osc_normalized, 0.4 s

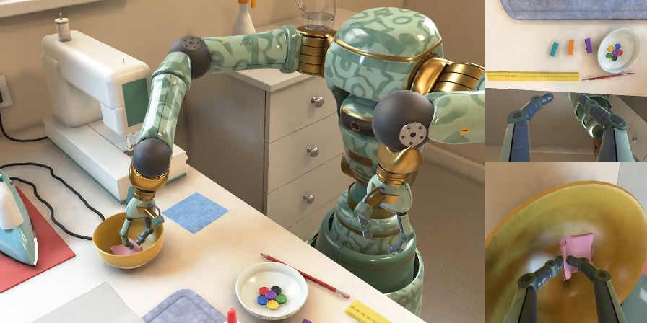R 555 -149 18, 34 0 -94, 94 0 34, 0, tips 0 -6 96, 0 5 96. L 399 241 191, 0 0 -100, 0 -100 0, 26, tips 0 18 97, 0 -19 97. Camera 837 467 597, -57 -63 -53, -74 67 0

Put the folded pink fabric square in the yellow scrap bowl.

[-0.017, -0.001, 0.007, 0.000, 0.000, 0.000, 0.83, 0.000, -0.099, 0.028, 0.000, 0.130, 0.048, 0.000, 0.000, 0.000, 0.000, 0.000, 0.000, 0.36, 0.000, 0.000, 0.000, 0.000, 0.000, 0.000]
